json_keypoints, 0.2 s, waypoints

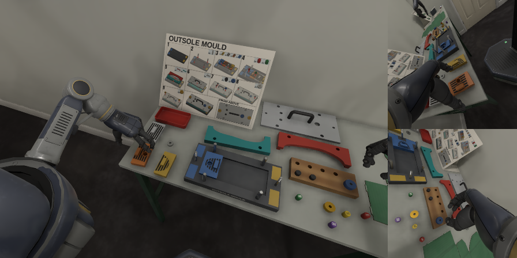R 489 -338 162, 0 0 -100, 70 71 0, 24, tips 15 27 124, 24 66 126, 6 66 125, -10 40 66, -21 39 59. L 390 347 63, 1 -6 -100, -12 99 -6, 96, tips 15 12 123, 23 -102 126, 6 -106 126, -10 -40 70, -21 -38 63. Base. Camera 105 26 606, 60 22 -77, 34 -94 0
{"right": {"points": [489.2, -338.0, 282.2, 473.9, -353.7, 162.2, 504.9, -322.6, 162.2], "thumb": [14.7, 27.1, 124.4], "index": [24.0, 66.1, 125.9], "middle": [6.3, 65.9, 125.3], "ring": [-9.6, 39.9, 65.8], "little": [-21.4, 38.7, 59.2]}, "left": {"points": [389.8, 354.5, 182.8, 383.4, 404.2, 59.3, 397.6, 289.3, 66.8], "thumb": [15.2, 11.7, 123.1], "index": [23.4, -101.8, 125.6], "middle": [6.1, -106.1, 125.5], "ring": [-10.3, -39.9, 70.1], "little": [-21.2, -37.9, 62.9]}, "base": [0.0, 0.0, 0.000]}

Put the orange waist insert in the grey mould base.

{"right": {"points": [489.3, -338.0, 282.2, 473.8, -353.8, 162.2, 505.0, -322.5, 162.2], "thumb": [14.7, 27.2, 124.4], "middle": [6.3, 66.0, 125.3], "ring": [-9.7, 40.1, 65.4], "little": [-21.2, 38.8, 59.2]}, "left": {"points": [390.3, 354.5, 182.0, 384.2, 401.6, 58.7, 397.7, 292.0, 65.8], "thumb": [15.2, 3.5, 124.2], "index": [23.5, -99.6, 125.5], "middle": [6.1, -101.6, 125.6], "ring": [-10.4, -40.0, 66.3], "little": [-21.3, -38.9, 59.5]}}
